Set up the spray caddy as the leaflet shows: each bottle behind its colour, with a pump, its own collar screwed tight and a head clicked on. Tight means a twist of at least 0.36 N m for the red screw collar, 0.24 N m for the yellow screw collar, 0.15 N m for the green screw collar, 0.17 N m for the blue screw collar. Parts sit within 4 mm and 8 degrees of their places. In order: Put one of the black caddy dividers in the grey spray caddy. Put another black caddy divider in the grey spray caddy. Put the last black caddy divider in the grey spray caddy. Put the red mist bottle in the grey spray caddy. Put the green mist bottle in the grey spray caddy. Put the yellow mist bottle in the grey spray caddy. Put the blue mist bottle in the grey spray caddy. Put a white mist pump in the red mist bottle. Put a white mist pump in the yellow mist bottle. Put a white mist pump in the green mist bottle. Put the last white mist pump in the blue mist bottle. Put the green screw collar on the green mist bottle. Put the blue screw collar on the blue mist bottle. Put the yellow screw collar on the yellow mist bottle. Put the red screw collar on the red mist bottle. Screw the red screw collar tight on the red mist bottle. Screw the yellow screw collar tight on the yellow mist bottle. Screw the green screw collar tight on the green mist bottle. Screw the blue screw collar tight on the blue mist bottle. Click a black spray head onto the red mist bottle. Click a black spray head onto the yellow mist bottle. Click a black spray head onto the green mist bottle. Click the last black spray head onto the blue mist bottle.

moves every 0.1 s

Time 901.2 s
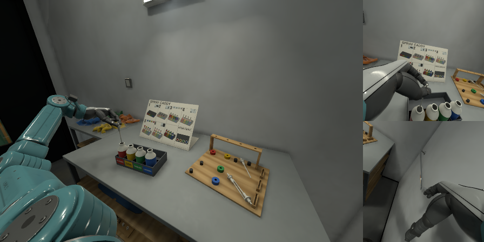C521 R601535173500600500582500557096t515488623i521606624m504606625e576545116 L423555389578560482476503403000t515463624i517443626m507455563e397558312 E555521

L500534500
L500534500
L499533500
L500529500
L500523500
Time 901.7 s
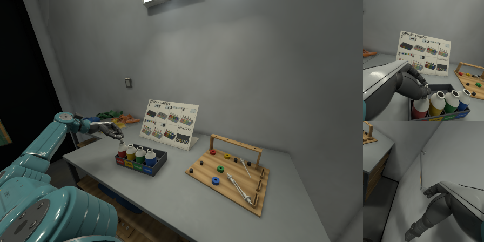C521 R601535173500600500582500557096t515488623i521606624m504606625e576545116 L423573389578560482475503403000t515463624i517443626m507455563e397567309 E555521

L500517500
L500513500
L500508500
L500504500
hold
Lt501494498i501507497
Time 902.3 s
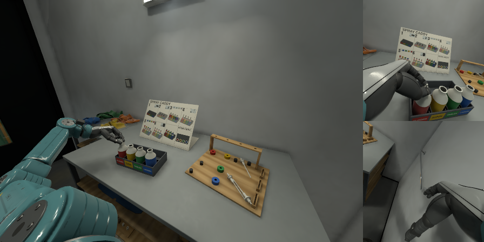C521 R601535173500600500582500557096t515488623i521606624m504606625e576545116 L423579389578560482475503403000t516463624i517443626m507455563e397569308 E555521

Lt500496499i500505498
Lt500498499i500502499
Lt500499500i500500501
Lt500501500i500499500
L500500500i500499500
Lt500502500i500498500
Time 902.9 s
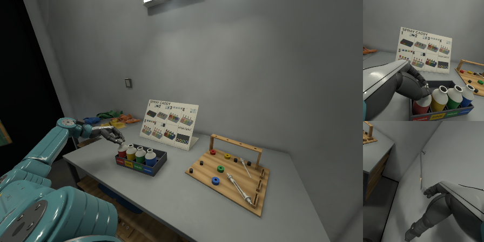C521 R601535173500600500582500557096t515488623i521606624m504606625e576545116 L423579389578560482476503403001t516464624i516441626m507455563e397569308 E555521

Lt500503500i500497500
Lt499507500i499495500m500502503
Lt499507500m500501503
Lt499504500m500501507
hold
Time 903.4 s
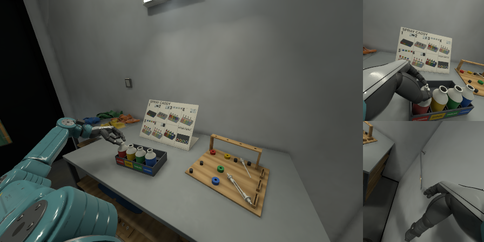C521 R601535173500600500582500557096t515488623i521606624m504606625e576545116 L423579389578560482476503403010t515471624i516436626m507456568e397569308 E555521

hold
Lm499500502
L500493500m499500502
L500481500m500500502
L510478499500502500500m500500502
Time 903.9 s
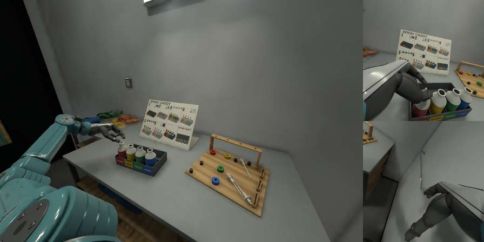C521 R601535173500600500582500557096t515488623i521606624m504606625e576545116 L424574389578560482475503403010t515471624i516436626m506457572e397568308 E555521

L527486497500506501500m500500502
L542498495501510501500m500500502
L550506494501512501500e506509507
L553509494501513501500e508509510
L554509494501513501500
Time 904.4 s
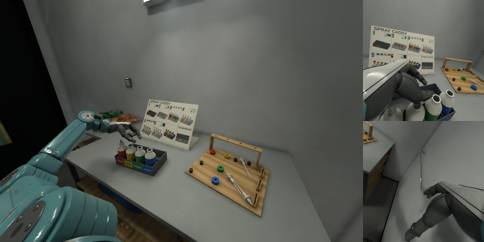C521 R601535173500600500582500557096t515488623i521606624m504606625e576544116 L448574385571562467456503410010t515471624i516436626m506457574e399569311 E555521

L555507494501513501500
L555505493501513501500
L555505493501512501500
L555504494501512501500
L555504494501513502500
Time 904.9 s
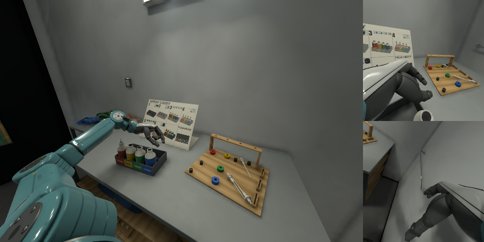C521 R601535173500600500582500557096t515488623i521606624m504606625e576544116 L477577381560565452436503423010t515471624i516436626m506457574e404566321 E555521

L555504493501513502500
L555504493501512501500
L555503493501512501500
L555504494502512501500
L555506494502512501500
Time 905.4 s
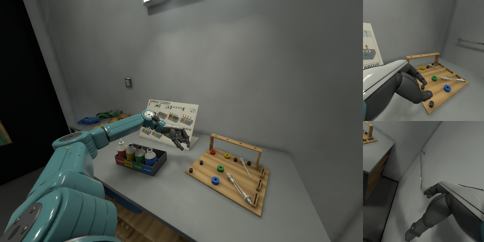C521 R601535173500600500582500557096t515488623i521606624m504606625e576544116 L507580376545567441419502441010t515471624i516436626m506457574e417555336 E555521

L554509494501512501500
L553512493501513501500
Re500500499 L553516494502513501500e552485522
L552520494502512501500e557499520
L551525493501512502500e557511514
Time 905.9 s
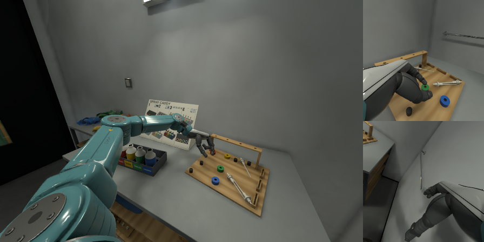C521 R601535173500600500582500557096t515488623i521606624m504606625e576545116 L535588373527570434407501463010t515471624i516436626m506457574e444546349 E555521

L549527493501512501500e559518509
L542527494501511501500e556521504
L532521495501509501500e547520499
L519514497501505501500e531515498
L508506499
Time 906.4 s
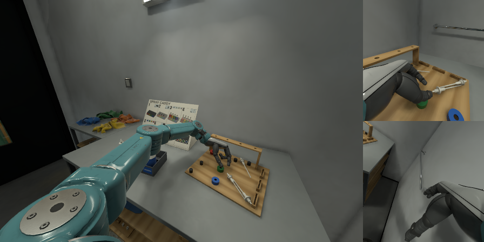C521 R601535173500600500582500557096t515488623i521606624m504606625e576545116 L552599370515571431402499479010t515471624i516436626m506457574e471555351 E555521

hold
hold
L500500500500500500500
hold
hold
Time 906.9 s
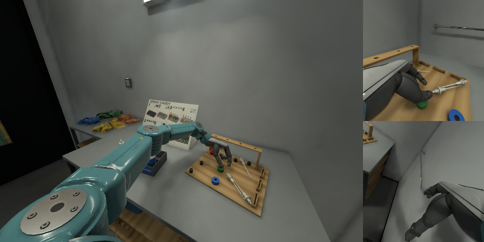C521 R601535173500600500582500557096t515488623i521606624m504606625e576545116 L552599370515571431402499478010t515471624i516436626m506457574e471556350 E555521

L501505494
L503510487500501499500e491508500
L503513485e490512499
L503514486e491511499
L502511489e494508499
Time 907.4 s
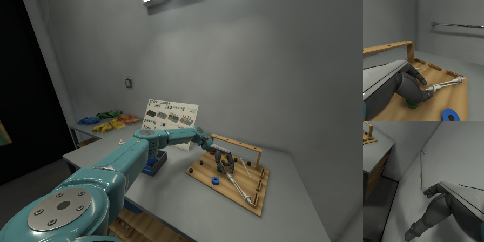C521 R601535173500600500582500557096t515488623i521606624m504606625e576545116 L553605363515571431402500479010t515471624i516436626m506457574e467559350 E555521

L502508492e496507499
L501505496
hold
hold
Lt500497500i500504500
L500500500t500495500i500506500
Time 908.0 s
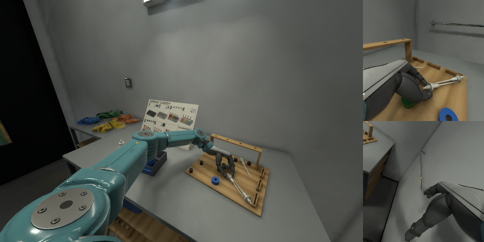C521 R601535173500600500582500557096t515488623i521606624m504606625e576544116 L554607362515571431402500479009t515471624i516436626m506457574e466561350 E555521

Lt500495500i500507500
Lt500495500i501507500
Lt500496500i501507500
Lt500495500
Lt501497499i501505498
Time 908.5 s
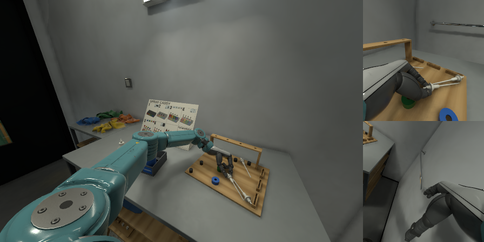C521 R601535173500600500582500557096t515488623i521606624m504606625e576544116 L554607362515571431402500479000t515466625i516444627m506457574e466561350 E555521

Lt501493497i501509496m500500497
Lt501491496i502510495
Lt501490497i501509497m500500497
Lt501489497i502509497m500500497
Lm500500497
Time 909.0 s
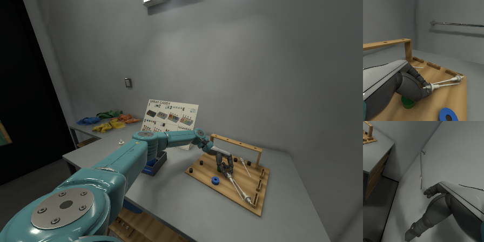C521 R601535173500600500582500557096t515488623i521606624m504606625e576544116 L554607362515571431402500479000t515465624i516445626m506456571e466561350 E555521

Lm500500497
hold
L497498499i501511496m500500497
L494496498
L492496497
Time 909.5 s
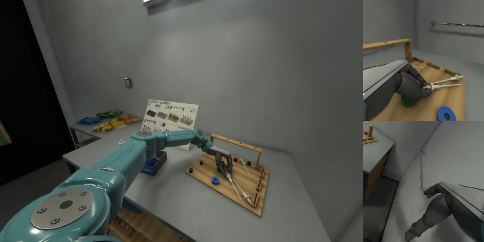C521 R601535173500600500582500557096t515488623i521606624m504606625e576544116 L552606361515571431402500479000t515465624i516445626m506456566e465561350 E555521

L492495497m500500497
L493487497
L493477497500500500500
L489471499502500500500i502510497m500499499
L482468501505500501500
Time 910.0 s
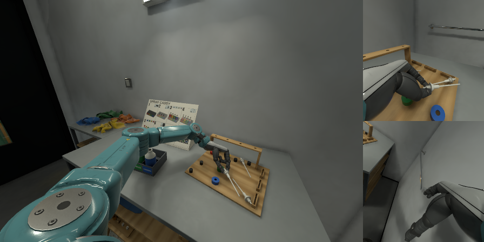C521 R601535173500600500582500557096t515488623i521606624m504606625e576544116 L548597360515572432402501479000t515465624i516445626m507456564e457557351 E555521

L471469504510500503500
L460471506514500504500
L454473507516500504500
L453474507517501504500
L454474507518501504500t503491497
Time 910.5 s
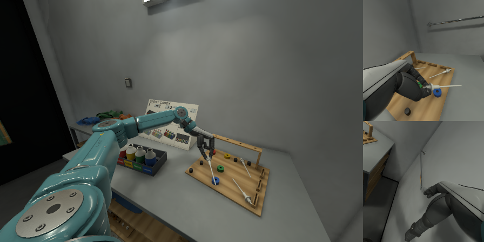C521 R601535173500600500582500557096t515488623i521606624m504606625e576544116 L527582364510588453402500479000t515464624i517445626m507455563e437549347 E555521

L454474507518500504500
L454474507517500504500
L454475507517501505500
L454475508517501505500
L454475508517500504500
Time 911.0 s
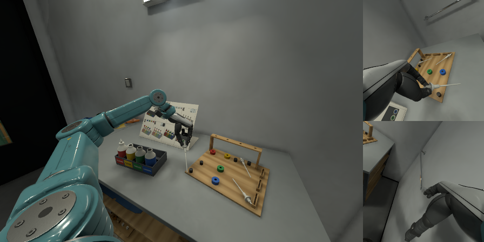C521 R601535173500600500582500557096t515488623i521606624m504606625e576544116 L501569369504599485402500479000t516465624i517445626m507455563e419547338 E555521

L454475507517500504500e478506485
L454475507517500505500e481506484
L454476507517500505500e482505484
L454477507517501505500e483506484
L454476507517501504500
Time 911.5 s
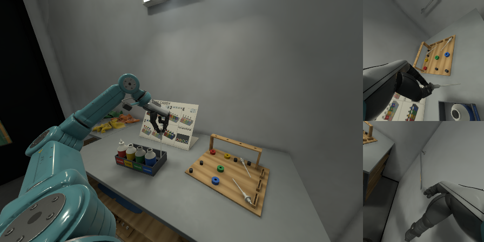C521 R601535173500600500582500557096t515488623i521606624m504606625e576544116 L478557374497599514402500479000t516465624i517445626m507455563e408550329 E555521

L454476507517500504500
L454477507518500505500
L455477507518500505500
L455477507517500504500
L456480507517500504500e492510488
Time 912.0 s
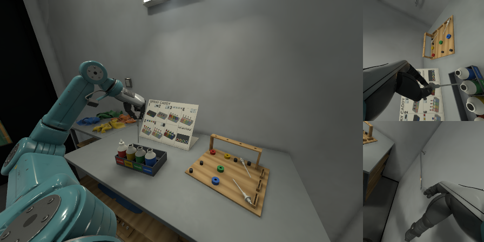C521 R601535173500600500582500557096t515488623i521606624m504606625e576545116 L450542380490587549402500479000t516465624i517445626m507455563e401553320 E555521

L462496507514499504500
L471514505511499503500
L484524503506500502500
L495525500
L501516500
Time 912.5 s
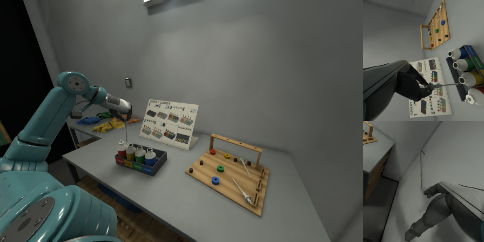C521 R601535173500600500582500557096t515488623i521606624m504606625e576544116 L437548382486577562402499479000t516465624i517445626m507455563e396561310 E555521

hold
hold
hold
L499501501501500496500
L499503502502500493500
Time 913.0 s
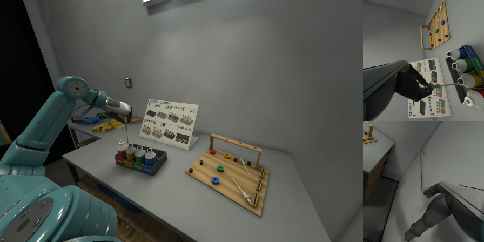C521 R601535173500600500582500557096t515488623i521606624m504606625e576544116 L437549383488577563402501479000t516465624i517445626m507455563e395562309 E555521

L499510502502500494500
L499518501502500496500
L499525500e499519486
L500528500
L500529500
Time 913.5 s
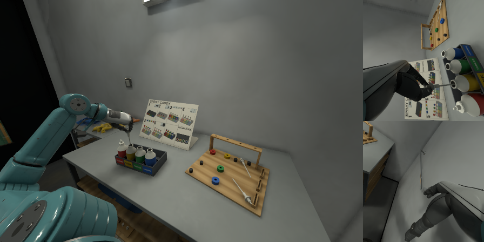C521 R601535173500600500582500557096t515488623i521606624m504606625e576544116 L437561383493576565403508479000t516465624i517445626m507455563e395571302 E555521

L500529500
L500529500
L500527500e502514489
L500521500e503512493
L500515500
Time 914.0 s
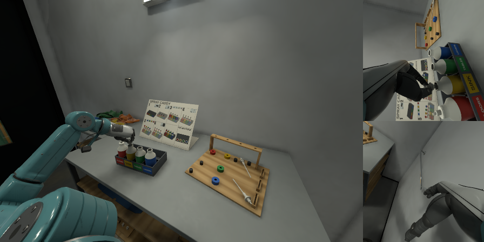C521 R601535173500600500582500557096t515488623i521606624m504606625e576545116 L438575383493576565403508479000t516465624i517445626m507455563e395578296 E555521

L500511500
L500509500
L500506500
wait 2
Lt501493498i501508497
L500500500t500498499i500503499
Lt500501500i500499500
Lt500501500i500499500
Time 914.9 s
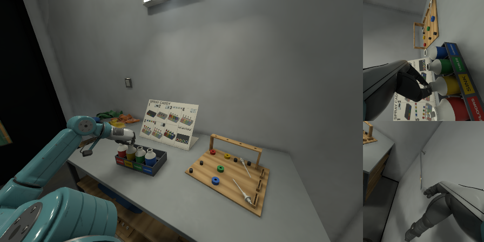C521 R601535173500600500582500557096t515488623i521606624m504606625e576545116 L437578383493576565403508479001t516466624i517444626m507455563e395579294 E555521

Lt500502500i500498500
Lt500502500i500498500
Lt500506500i499493499m500500502
Lt500506500i499492499m500501505
Lm500501504
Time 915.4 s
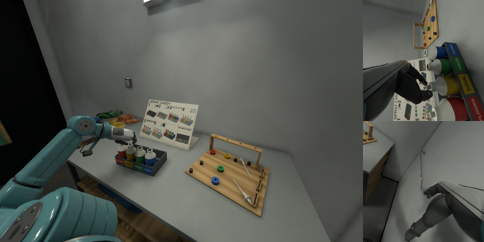C521 R601535173500600500582500557096t515488623i521606624m504606625e576545116 L437578383493576565403508479010t516472624i516437625m507456566e395579294 E555521

Lt499501500i499497500m500501507
L500498499t499498500
L501491492m500500505
L505483484499500500500
L517486480497500500500m500500502e498495501
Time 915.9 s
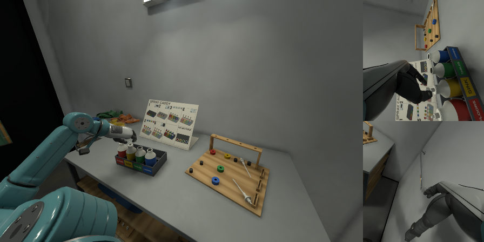C521 R601535173500600500582500557096t515488623i521606624m504606625e576545116 L439573379492577564403508479009t515471624i515435625m507457573e395578293 E555521

L531493480495501499500e500495507
L541501483493501499500e500492512
L547507484492501500500e501488518
L550509484492502499500e504487523
L551509485492502499500e506488527
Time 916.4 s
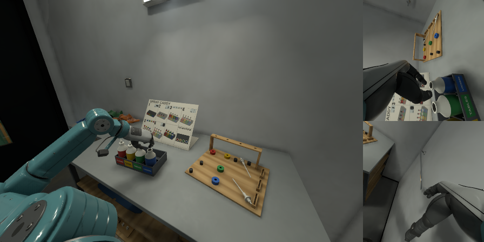C521 R601535173500600500582500557096t515488623i521606624m504606625e576544116 L463576369494584553402506480009t515470624i515435625m507457574e395573301 E555521

L551510485491502499500e508484531
L550510484491502499500e511482533
L550510484492501499500e515483535
L550509485492501499500e519480537
L550509485492502499500e523479538
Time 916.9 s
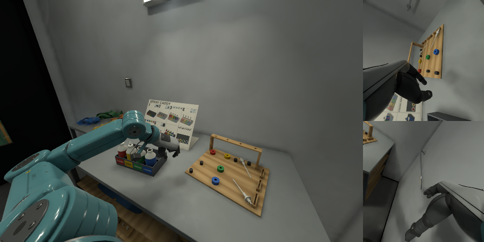C521 R601535173500600500582500557096t515488623i521606624m504606625e576545116 L491581360496592539402504481009t515470624i515435625m507457574e402564320 E555521

L550509485492502499500
L550510485491501499500
L550509485491501499500
L550509484492502498500
L550509485492502498500
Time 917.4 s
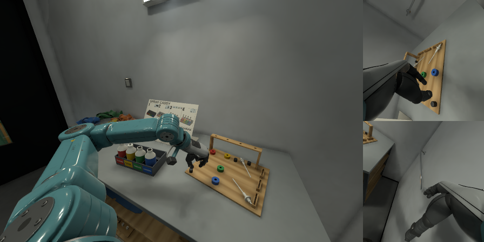C521 R601535173500600500582500557096t515488623i521606624m504606625e576544116 L518587351498597524401502484009t515470624i515435625m507457574e421550339 E555521

L550510485492501499500
L550510485492501499500e549480521
L550510485492502499500e549481516
L550508485492502498500
L550509485492501498500
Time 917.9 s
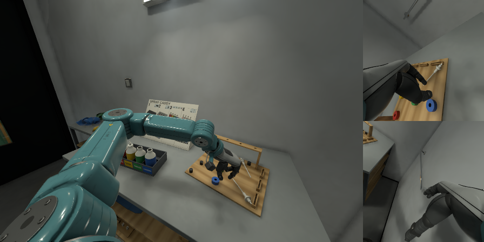C521 R601535173500600500582500557096t515488623i521606624m504606625e576544116 L545592342499600509401500486009t515470624i515435625m507457574e448540349 E555521

L548509486492501499500
L540507488493501499500
L529505492495501498500
L515502496
hold
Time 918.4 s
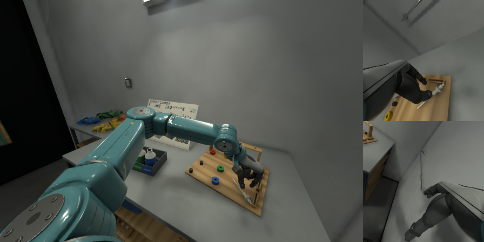C521 R601535173500600500582500557096t515488623i521606624m504606625e576544116 L561595336500600500401500487009t515470624i515435625m507457574e466539350 E555521

hold
L500500501500500500500
hold
hold
L499509500
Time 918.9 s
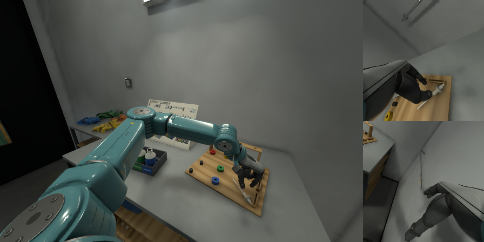C521 R601535173500600500582500557096t515488623i521606624m504606625e576544116 L561596337500600500401500487009t515470624i515435625m507457574e466539351 E555521

L499517500
L499521500
L500520500e503504500
L500517500
L500512500
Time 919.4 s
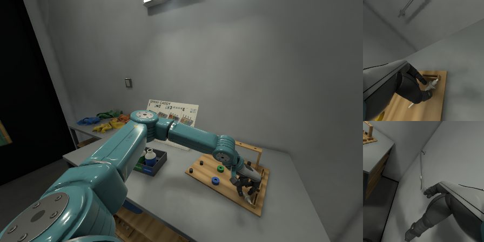C521 R601535173500600500582500557096t515488623i521606624m504606625e576545116 L561606337500600500401500487009t515470624i515435625m507457574e467542351 E555521

L500507500
L500502500
L500500500
Lt500498500i500503500
Lt500496500i500505500
hold
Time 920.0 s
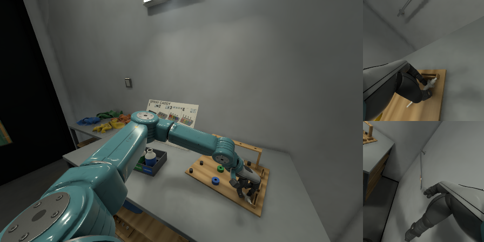C521 R601535173500600500582500557096t515488623i521606624m504606625e576545116 L561607337500600500401500487007t515469624i515437625m507457574e468543351 E555521

Lt500496500i501505500
Lt500496500i501505500
Li501505500
Lt500496500i500505500
Lt500498499i500503499
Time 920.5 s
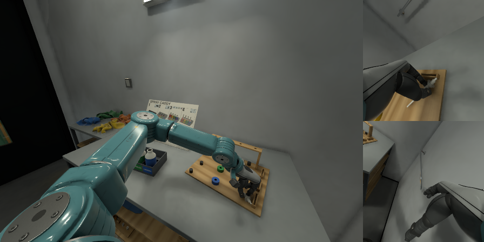C521 R601535173500600500582500557096t515488623i521606624m504606625e576545116 L561607337500600500401500487000t515465625i516443626m507457574e468543351 E555521

Lt501494498i501507497m500500498
Lt501492497i502509496m500500497
Lm500500497
Lt501491497m500500497
Lm500500497
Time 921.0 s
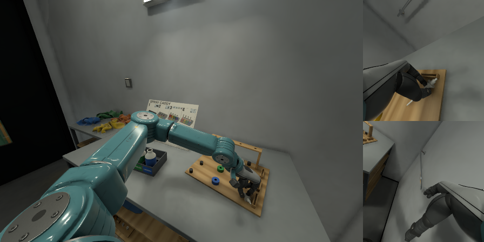C521 R601535173500600500582500557096t515488623i521606624m504606625e576545116 L561607337500600500401500487000t515464624i517444625m507457570e468543351 E555521

Lm500500497
Lm500500497
L500498500
L501489502500498500500m500500497
L501478506500496500500
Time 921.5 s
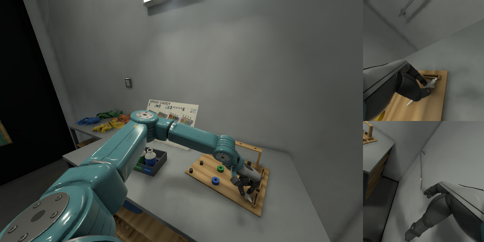C521 R601535173500600500582500557096t515488623i521606624m504606625e576545116 L561605337500600500401500486000t515464624i517444625m507457566e467542351 E555521

L502473514500491500500m500500497
L504475522500485500500
L506482529500481500500
L507489533500481500500m500499499
L507495536500481500500e508496499
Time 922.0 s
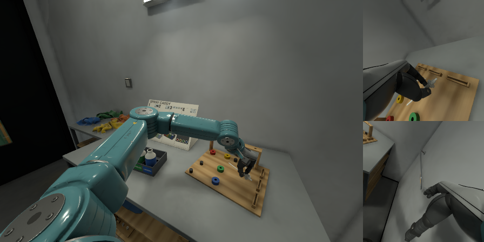C521 R601535173500600500582500557096t515488623i521606624m504606625e576545116 L563594349500600500408500460000t515464624i517444625m507456564e469539350 E555521

L506499538500481500500e511495498
L506502537500482500500
L506505535500482499500
L506514532500481500500
L505520528501482500500
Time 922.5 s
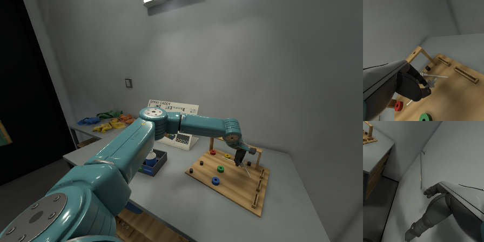C521 R601536173500600500582500557096t515488623i521606624m504606625e576545116 L567598370500600499430499428000t515464624i517444625m507456563e476539349 E555521

L504520519501486500500
L502517512501491499500
L501516506
L500515502500499500500
L500509501
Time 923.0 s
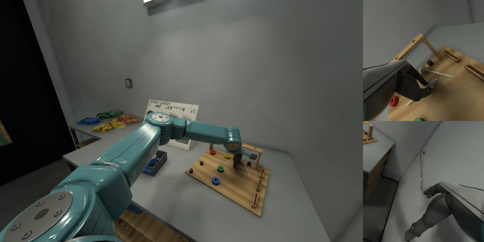C521 R601536173500600500582500557096t515488623i521606624m504606625e576545116 L568607375501600499439500421000t515464624i517444625m507455563e481544349 E555521

L500503500
hold
hold
Lt501496499i500504499
Lt500499500i500501500
Lt500501500i500499500
